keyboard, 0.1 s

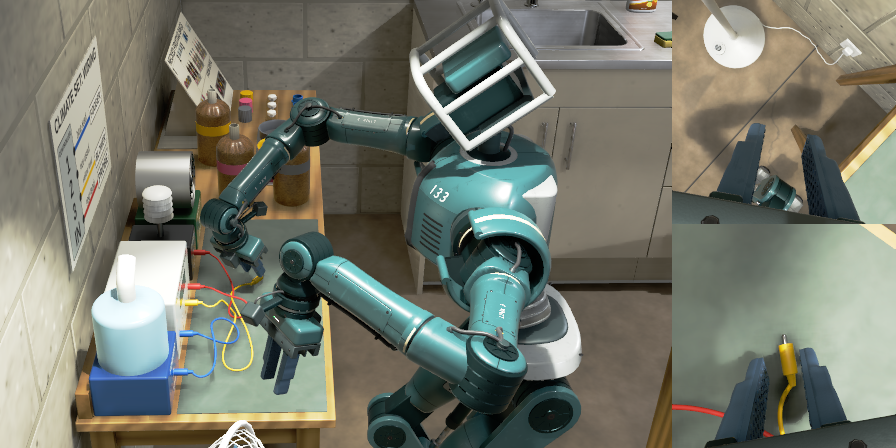R -160 1120 1699, 28 87 42, 84 0 -55, 25. L -74 911 1082, -22 97 -14, -53 0 85, 30. Base. Camera 1162, 1 51 86, 100 -2 0

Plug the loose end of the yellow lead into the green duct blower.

R> d1 f7
